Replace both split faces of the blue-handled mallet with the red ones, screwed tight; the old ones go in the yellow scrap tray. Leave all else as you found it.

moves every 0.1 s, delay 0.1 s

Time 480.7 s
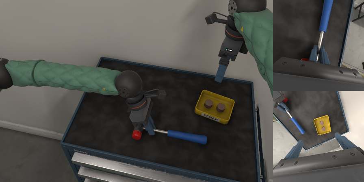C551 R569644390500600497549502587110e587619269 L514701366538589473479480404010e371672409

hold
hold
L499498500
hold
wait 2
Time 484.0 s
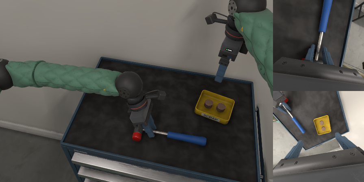C551 R569644390500600497549502587110e587619269 L513702367538589473479480404036e370672409

L493478502500500500532
L493475504
L493475504500500500540
L494479504500500500533
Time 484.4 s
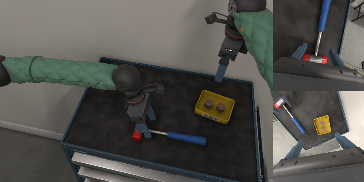C551 R569644390500600497549502587110e587619269 L511693368538589473479480404087e369667410

L495484502
L497491501
hold
hold
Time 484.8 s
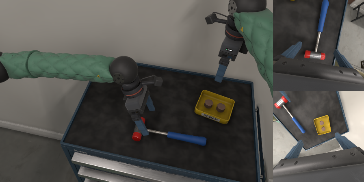C551 R569644390500600497549502587110e587619269 L510689369538589473479480404110e368665411

L499498499
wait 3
L495492501
L490484504
L485473506
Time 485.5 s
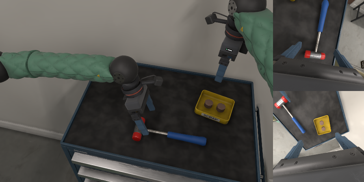C551 R569644390500600497549502587110e587619269 L509687370538589473479480404110e367664412

L481467507
L480463508
L480463508
L481464508
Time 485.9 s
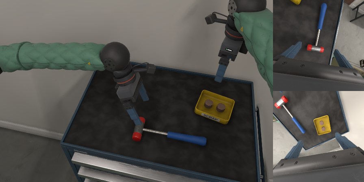C551 R569644390500600497549502587110e587619269 L502674373538589473479480404110e361657414

L481466509
L484470507
L488478504
L493487501
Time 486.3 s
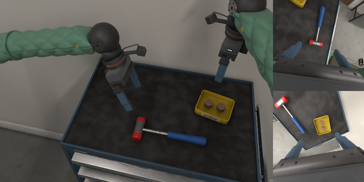C551 R569644390500600497549502587110e587619269 L496662377538589473479480404110e357651415

L497494500
hold
hold
hold
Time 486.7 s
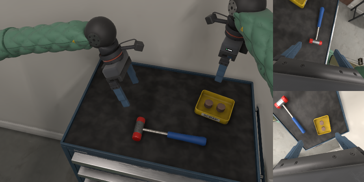C551 R569644390500600497549502587110e587619269 L495660377538589473479480404110e356650415

hold
hold
hold
L498499499
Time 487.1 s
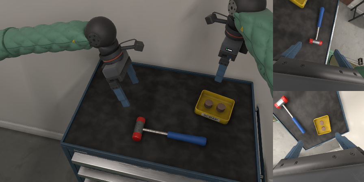C551 R569644390500600497549502587110e587619269 L495660377538589473479480404110e356650415

hold
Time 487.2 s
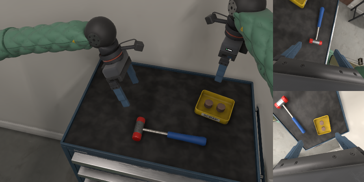C551 R569644390500600497549502587110e587619269 L495660377538589473479480404110e356650415

hold
hold
hold
hold
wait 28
done
